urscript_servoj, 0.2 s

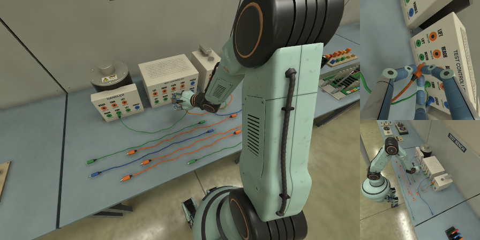R joints 12 24 130 -51 -42 79, 525 12 116, 73 36 -58, 64 -65 41, 13, tips 0 -16 147, 10 5 145, -14 10 146. Torso joints 280. Base. Head -22 55. Camera 39 183 670, 53 -21 -82, -38 -93 0
servoj([0.2110, 0.4165, 2.2693, -0.8816, -0.7385, 1.3753])
rq_move(231)
set_thumb([0.000, -0.016, 0.147])
set_index([0.010, 0.005, 0.145])
set_middle([-0.014, 0.010, 0.146])
set_torso([0.280])
set_base([0.000, 0.000, 0.0000])
set_head([-0.3850, 0.9612])

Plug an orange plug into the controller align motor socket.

servoj([0.1651, 0.3954, 2.2920, -0.6563, -0.6923, 1.3067])
rq_move(255)
set_thumb([0.000, -0.010, 0.144])
set_index([0.006, 0.003, 0.143])
set_middle([-0.006, 0.004, 0.142])
set_base([0.000, 0.000, -0.0001])
